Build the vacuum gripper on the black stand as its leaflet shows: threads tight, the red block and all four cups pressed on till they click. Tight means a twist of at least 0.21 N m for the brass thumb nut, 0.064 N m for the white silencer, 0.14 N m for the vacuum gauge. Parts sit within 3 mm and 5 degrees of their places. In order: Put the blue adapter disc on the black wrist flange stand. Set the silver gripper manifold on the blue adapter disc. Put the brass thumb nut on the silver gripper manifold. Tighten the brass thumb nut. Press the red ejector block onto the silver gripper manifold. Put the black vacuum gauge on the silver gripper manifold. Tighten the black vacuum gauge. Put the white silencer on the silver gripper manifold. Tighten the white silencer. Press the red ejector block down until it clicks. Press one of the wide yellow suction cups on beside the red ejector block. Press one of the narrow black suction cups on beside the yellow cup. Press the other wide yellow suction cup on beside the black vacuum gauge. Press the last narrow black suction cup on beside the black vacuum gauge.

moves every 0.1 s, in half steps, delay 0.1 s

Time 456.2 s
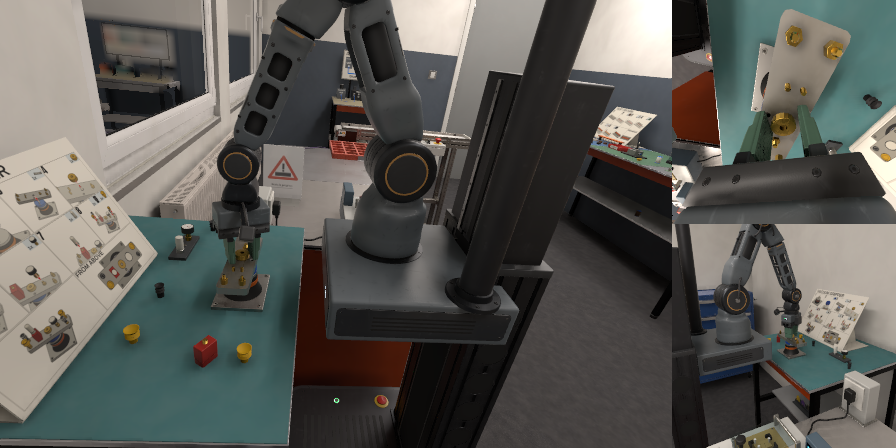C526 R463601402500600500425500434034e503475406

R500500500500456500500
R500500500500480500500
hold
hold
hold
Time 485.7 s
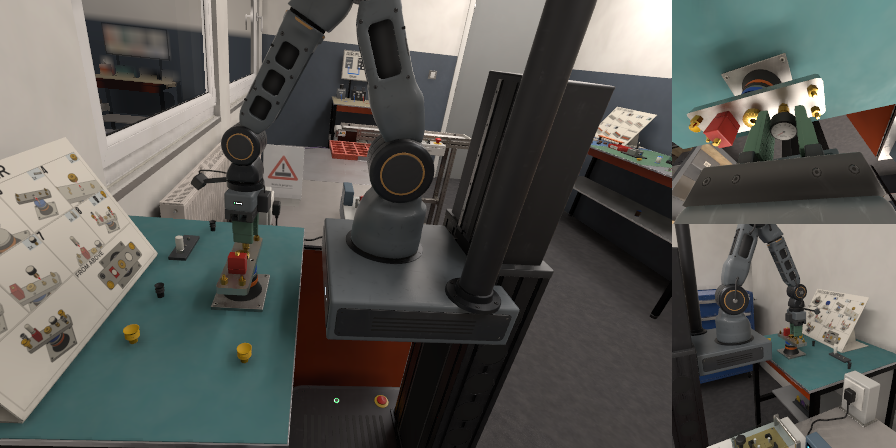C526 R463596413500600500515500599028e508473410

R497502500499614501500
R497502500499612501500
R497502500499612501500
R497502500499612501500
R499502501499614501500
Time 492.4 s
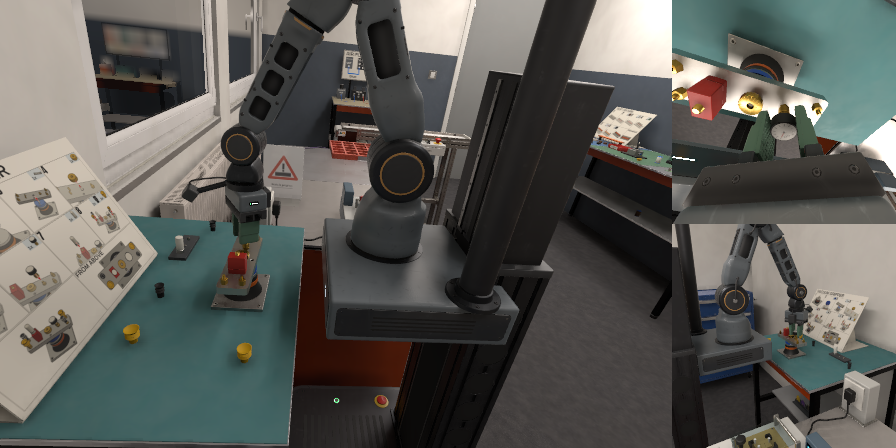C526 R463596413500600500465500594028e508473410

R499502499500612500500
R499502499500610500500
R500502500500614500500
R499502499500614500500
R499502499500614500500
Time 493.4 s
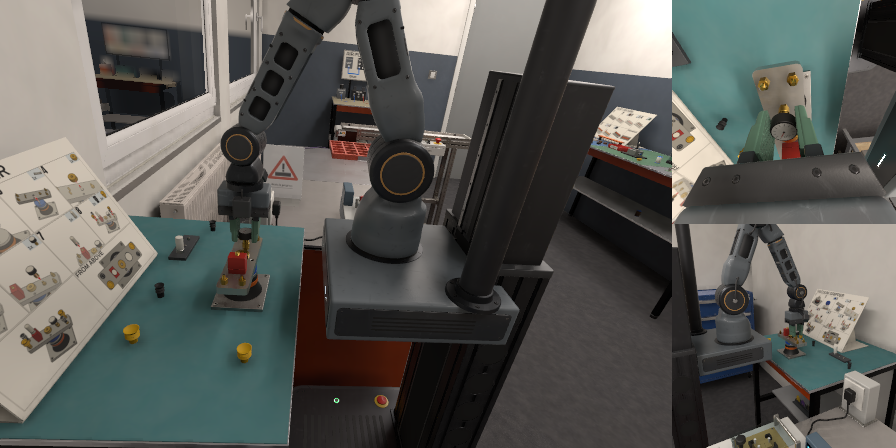C526 R463596413500600500599500488028e508474410

R499502499500614500500
R499502499500614500500
R499502499500612500500
R499502499500606500510
R499502499500568500508
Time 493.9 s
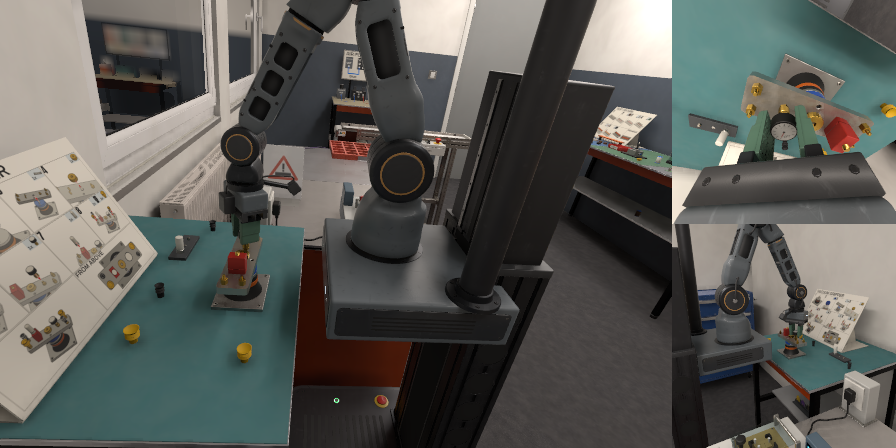C526 R463596413500600500542500409028e508474411

R499502499500526500500
hold
R500502500500500500500
hold
R500500500500492500500
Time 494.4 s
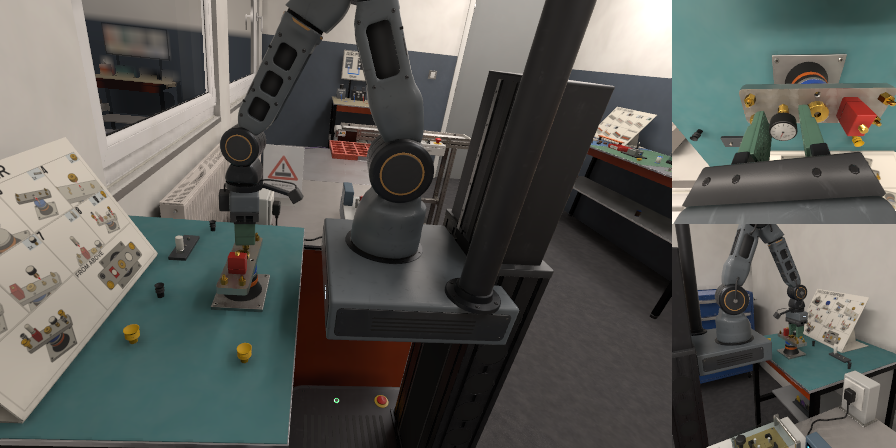C526 R463596412500600500522500402036e507474410

R500500500500456500500
R500500500500416500500
R500500500500396500500
R500500500500392500500
R500500500500392500500
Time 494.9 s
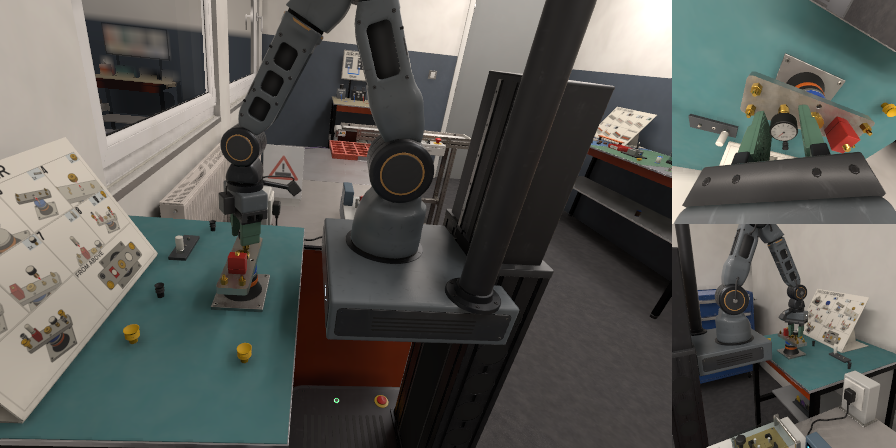C526 R463596412500600500573500431036e507474410

R500500500500392500500
R500500500500392500500
R500500500500394500500
R500498500500394500500
R500498500500394500500
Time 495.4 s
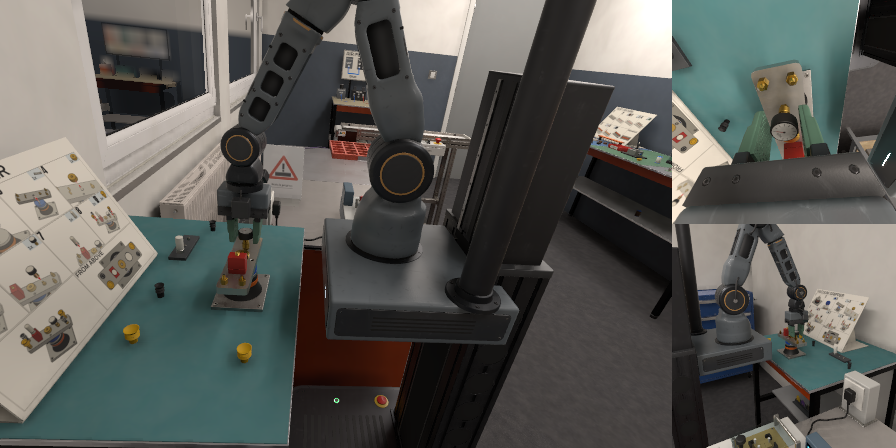C526 R463596412500600500598500522036e508474410

R500500500500392500500
R500500500500392500500
R499500501500392500500
R499500501500392500500
R500500500500392500500
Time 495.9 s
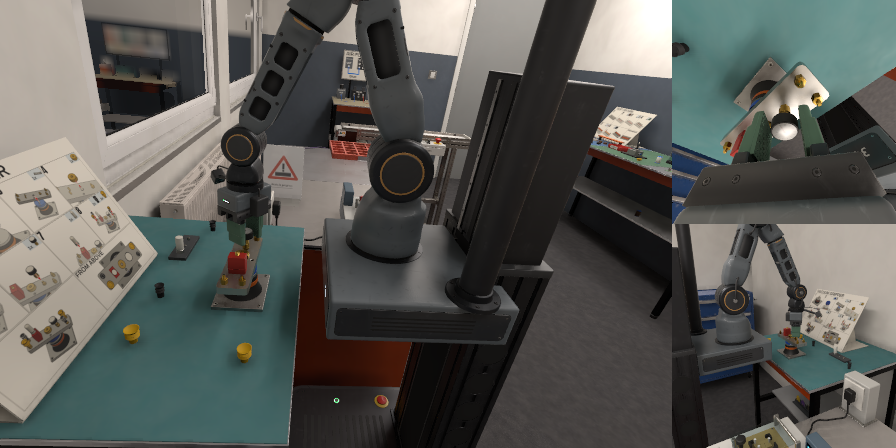C526 R463596413500600500535500594036e508474411

R500500500500394500500
R500500500500392500500
R500500500500392500500
R500500500500394500500
R500498500500392500500
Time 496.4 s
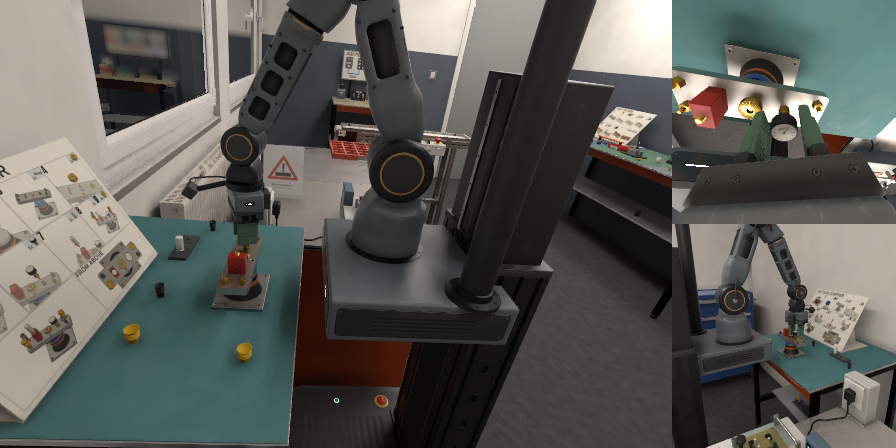C526 R463596412500600499451501587036e508474411

R500500500501392501500
R500500500501398501464
R500500500500424500500
R500500500500456500500
R500500500500480500500
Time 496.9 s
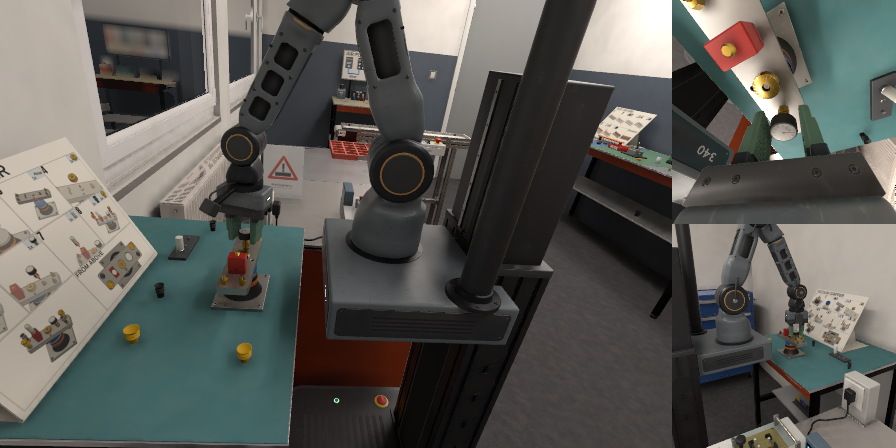C526 R463596412500600500401500517035e508474411

hold
hold
hold
hold
R499500501500542500500
R499500501500582500500
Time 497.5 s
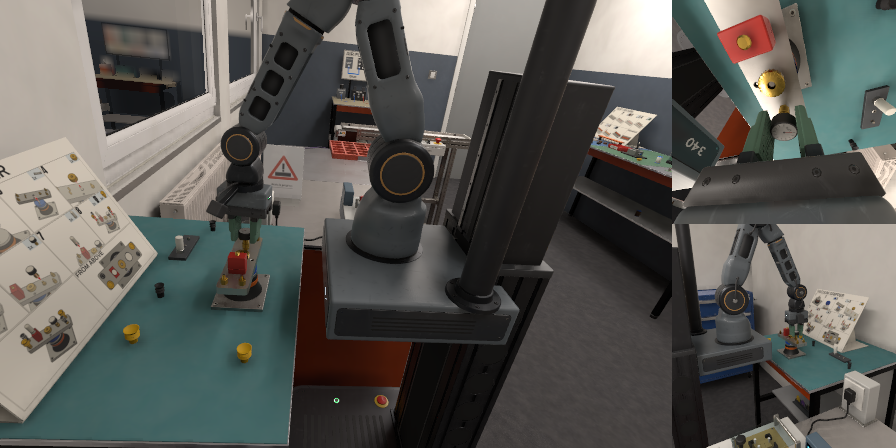C526 R463596412500600500402500518028e508474411

R499500501500600500500
R500500500500602500500
R500500500500604500500
R500500500500602500500
R500500500500602500500
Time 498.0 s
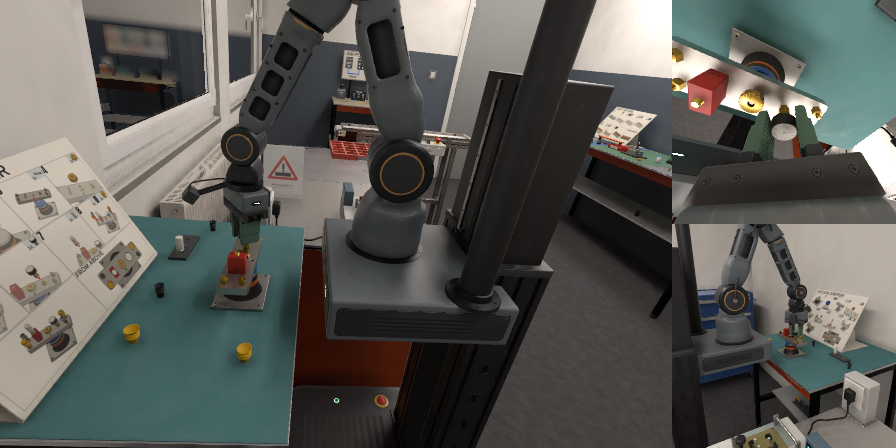C526 R463596413500600500454500589028e508474411

R500500500500602500500
R500500500500602500500
R500500500500600500500
R500500500500600500500
R500500500500600500500
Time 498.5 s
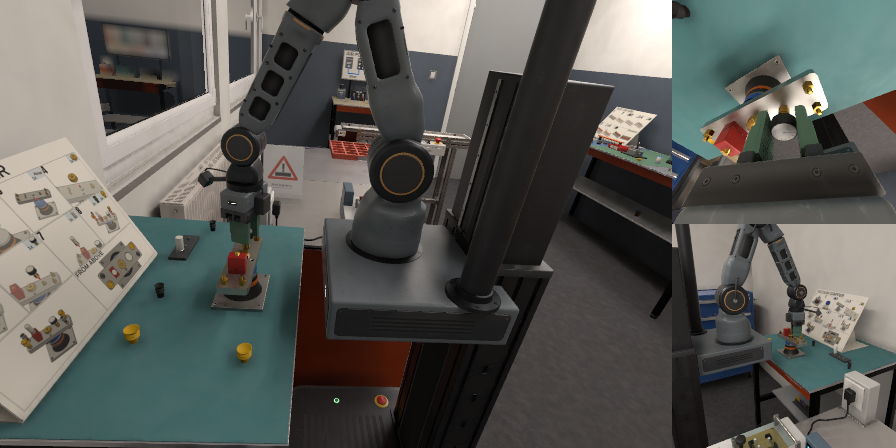C526 R463596413500600500535500594028e508474410

R500502500500600500500
R500502497500600500500
R500502497500602500500
R500502497499598501500
R500502497499588501500
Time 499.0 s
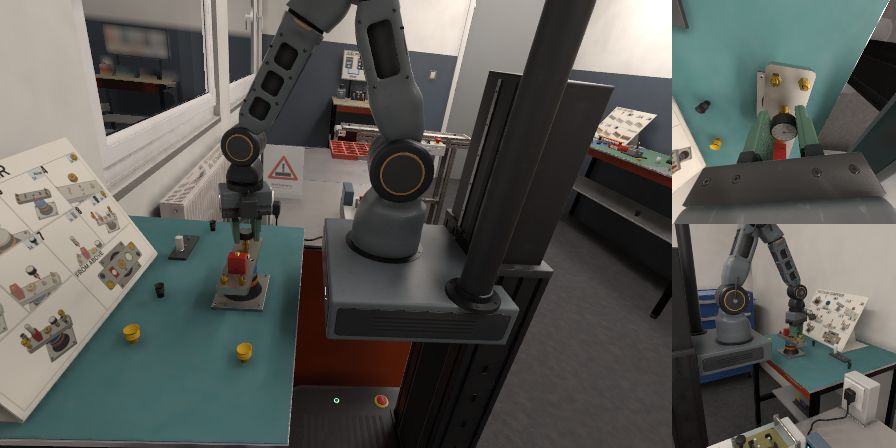C526 R463596413500600500598500521028e507474410

R499502499500576500500
R499502499499570501500
R499502499499568501500
R499502499500568500500
R499502499499570501500
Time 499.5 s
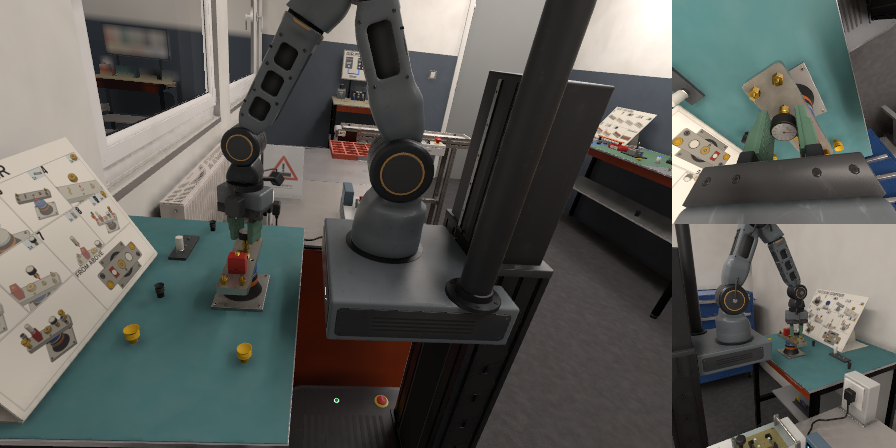C526 R463596413500600500591500458028e507474411

R499502499499572501500
R499502499500566500500
R499502499500544500500
hold
R500502500
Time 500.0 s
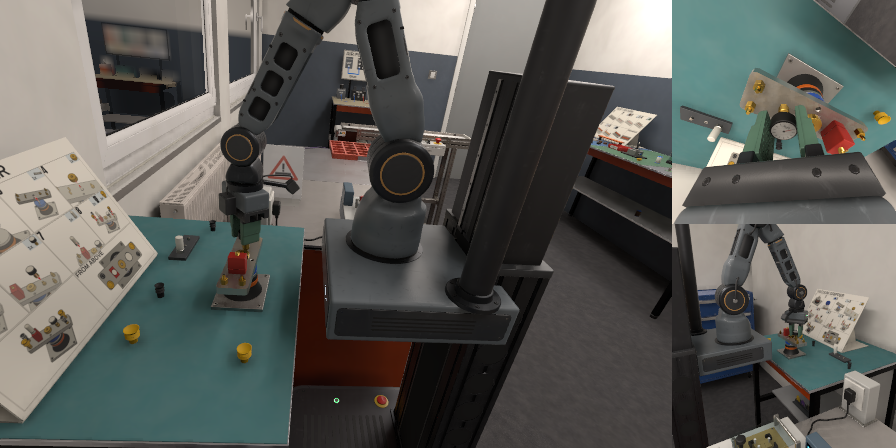C526 R463596412500600500565500424028e507474410

hold
R500502500500504500512
hold
hold
hold
hold
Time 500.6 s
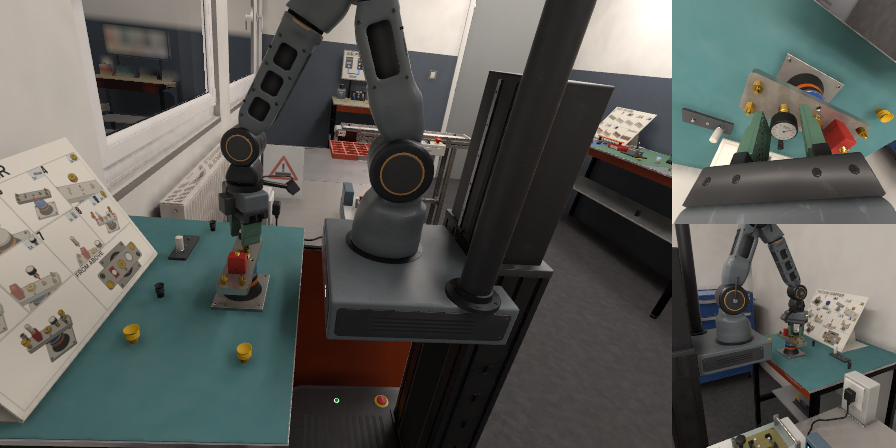C526 R463596412500600500564500423040e507474411

hold
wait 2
R500474500
R497448503500496500500
R479446511500474500500
R457462520500450500497
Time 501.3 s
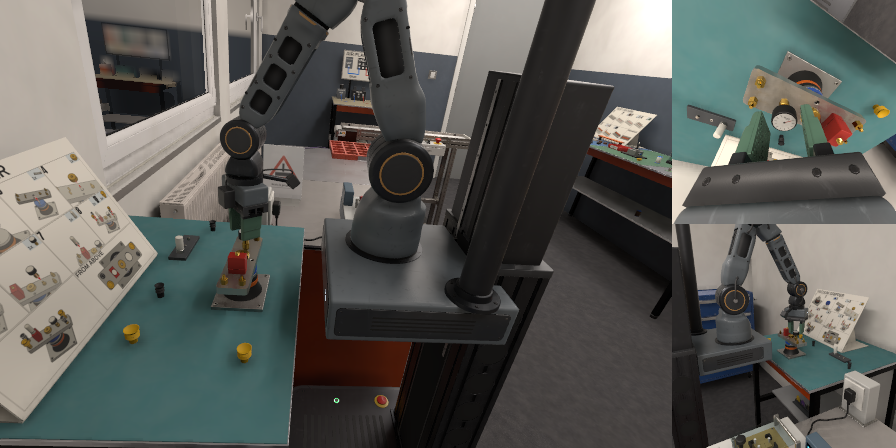C526 R462589413500600500566500425040e514472411

R439492527500434500500
R434516532500428500500
R433530533500426500500
R430530533501422501500
R430530533501422501500
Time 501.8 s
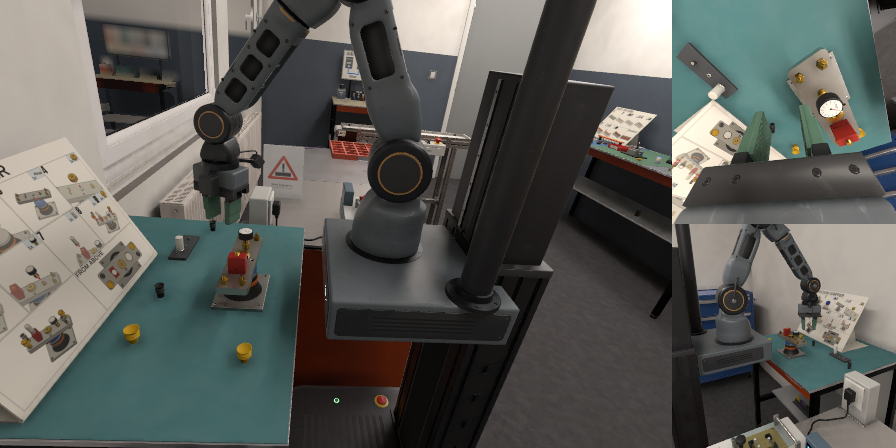C526 R446591420500600499597499477037e499477414

R432530532501424501496
R432530532500424500500
R430530533500422500500
R434530532500426500500
R439532530501430501500
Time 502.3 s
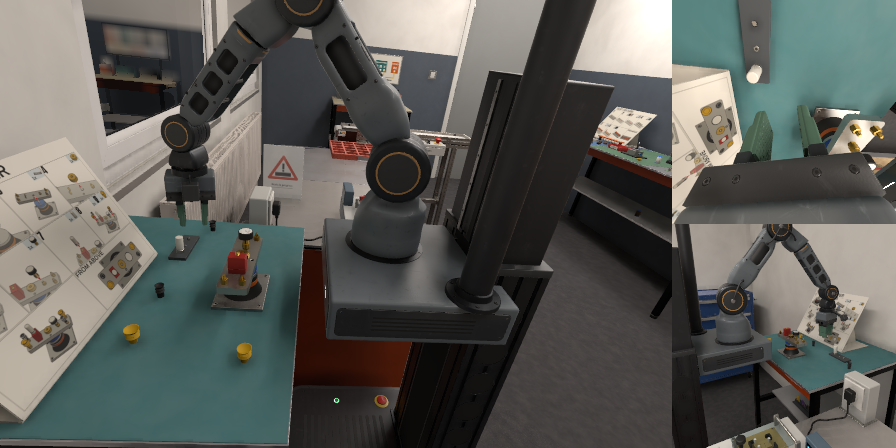C526 R428599429501600500589499545033e484488418

R454536523500448503500
R472536512499470501500
R489522503500488500500
R497508500501496501500
hold
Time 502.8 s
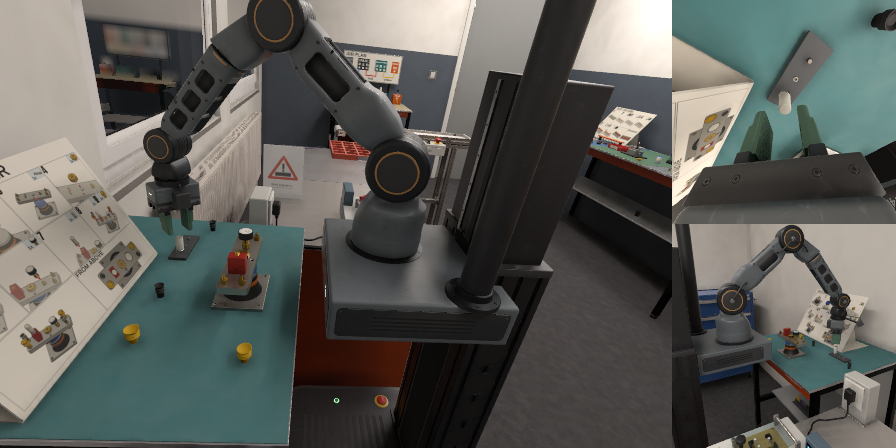C526 R419606433501600499570500572033e477495421

hold
R500514500500500500497
R500528503500500500495
R500536503
R500534500
